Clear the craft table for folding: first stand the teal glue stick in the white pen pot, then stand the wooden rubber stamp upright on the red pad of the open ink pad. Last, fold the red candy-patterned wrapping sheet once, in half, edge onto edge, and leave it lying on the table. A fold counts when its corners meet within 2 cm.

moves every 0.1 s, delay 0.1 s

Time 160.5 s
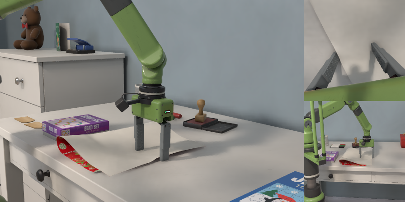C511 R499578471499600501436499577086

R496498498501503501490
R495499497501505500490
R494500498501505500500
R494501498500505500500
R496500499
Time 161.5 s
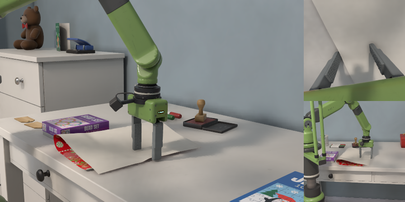C511 R495578470498600502442497582076

hold
R500500500500500499497
hold
hold
hold
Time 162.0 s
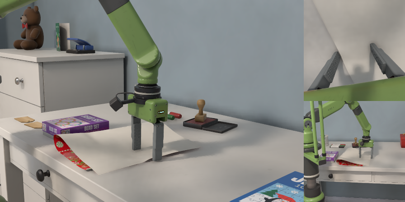C511 R495578470499600502442497582079

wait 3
R500494500503500502526
R500488499505498504500
R500486497504492503500
R497490495500485500500
R496495494499481499500
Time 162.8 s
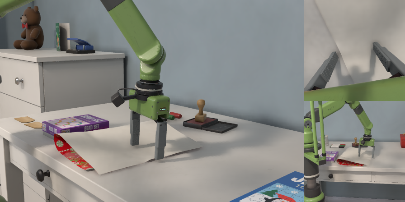C511 R495575470495600506440492579102

R495499493499481499500
R497501495499487499500
hold
hold
hold
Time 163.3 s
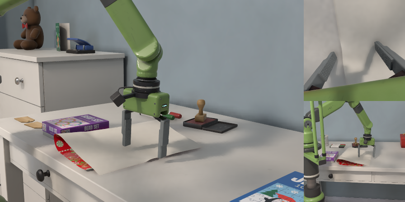C511 R494574467496600504422494563104

R497504502499500499500
R494508505497500497500
R493511505496500496500
R496510503497500496500
R499507500498500497500
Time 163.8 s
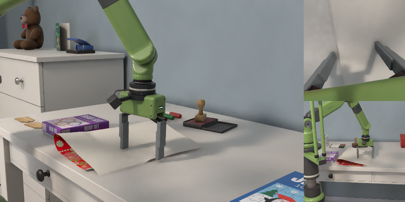C511 R492576469499600501422499563104

hold
R500502500
R500502500500500500495
hold
hold
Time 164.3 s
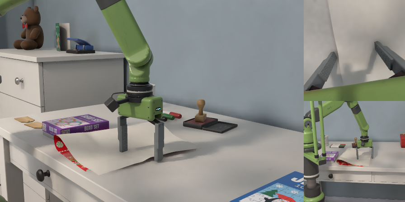C511 R492577469501600499422501563104

hold
R500501500499500499494
R499501501
R498501502500500499496
R497501502
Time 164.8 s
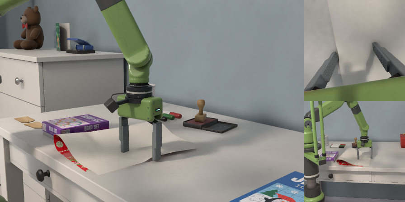C511 R492578469501600499422502563093

R497501502500500500500
R498502502
hold
R499502501
hold
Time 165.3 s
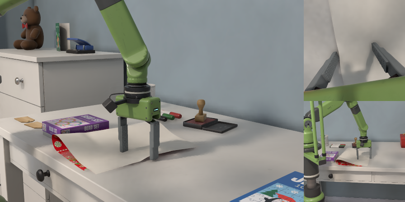C511 R491578470501600499422502563089

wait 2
R500503499499501499500
R500504499
R500505499498500498500
R500506499498500498497
hold
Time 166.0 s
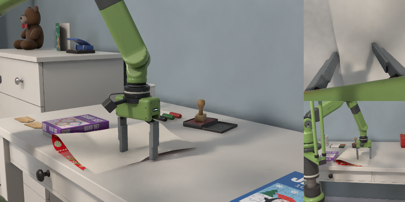C511 R490578470502600499423502563088

hold
hold
hold
hold
hold
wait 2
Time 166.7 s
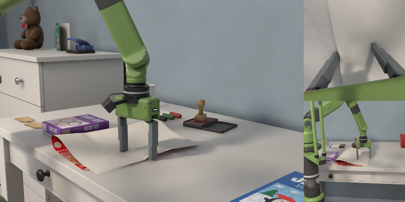C511 R490578470502600499423502563085

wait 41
R501505499498500498496
R500506499
R499506500
R499506500
R498506500
hold
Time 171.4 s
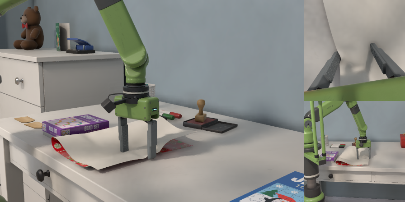C511 R490578470503600498423503563081

hold
hold
hold
R498504500495500495500
R498502499492500491500
R498501500491500490500
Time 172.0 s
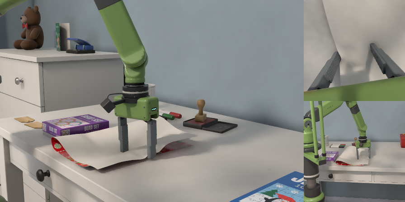C511 R490578470504600497423505563080

R498501499492500491500
R499501499493500492500
R499501500493500493500
R500502500494500493500
R500502499493500493500
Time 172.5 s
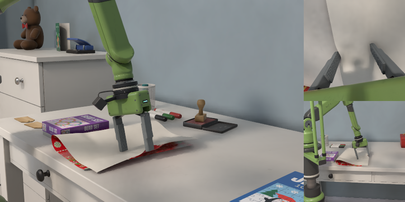C511 R489576470518597486425523562079

R500501500493500493500
R500501500492500492500
R500500500491500490500
R500500501491500490500
R501501501494500493500
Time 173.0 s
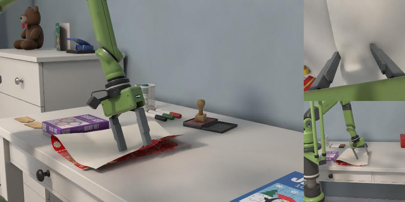C511 R489574471529593476428538559079

hold
hold
hold
hold
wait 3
R500504500497500496496
